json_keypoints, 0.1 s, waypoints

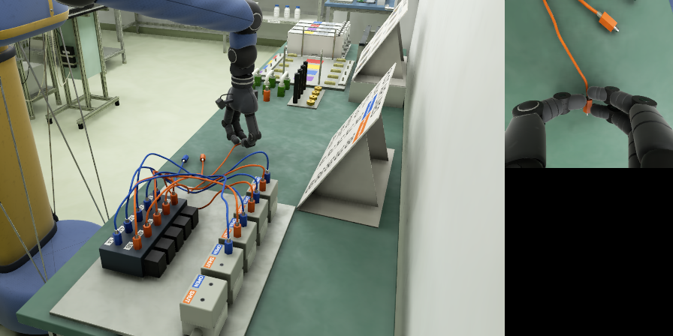R 850 -88 32, 0 1 -100, -77 64 0, 3, tips 0 -16 159, 15 6 161, -15 13 160. Camera 1176 -1233 622, -22 84 -49, 97 26 2
{"arm": {"points": [850.3, -88.6, 151.9, 859.2, -95.3, 31.8, 841.5, -80.6, 31.9], "thumb": [0.0, -15.5, 159.2], "index": [15.2, 6.5, 160.9], "middle": [-15.2, 13.4, 159.9]}}

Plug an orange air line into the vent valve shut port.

{"arm": {"points": [849.7, -94.5, 167.8, 857.7, -100.3, 47.8, 842.2, -87.6, 47.8], "thumb": [0.0, -2.6, 151.1], "index": [15.2, -4.6, 153.9], "middle": [-15.2, 3.3, 154.8]}}
